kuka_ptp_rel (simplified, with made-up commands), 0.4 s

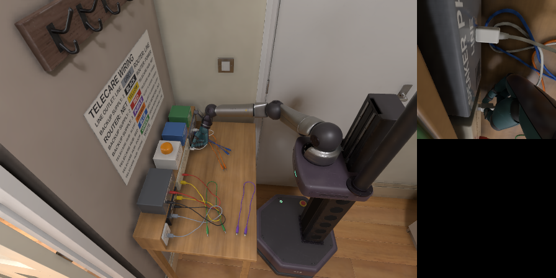R joints 61 109 94 56 113 -67 -69, 675 -168 838, 55 82 -19, -16 -11 -98, 0, tips 6 42 121, 15 61 126, 6 45 63, -10 43 56, -22 42 51. Torso joints 731. Base. Camera 394 685 1845, 14 -67 -73, -99 -13 -6

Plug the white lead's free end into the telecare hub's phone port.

PTP_REL {A1 2.31, A2 0.51, A3 -0.67, A4 2.65, A5 -0.48, A6 0.28, A7 0.38}
SET_base({forward 0.5, left 0.1, turn_left 0.06})
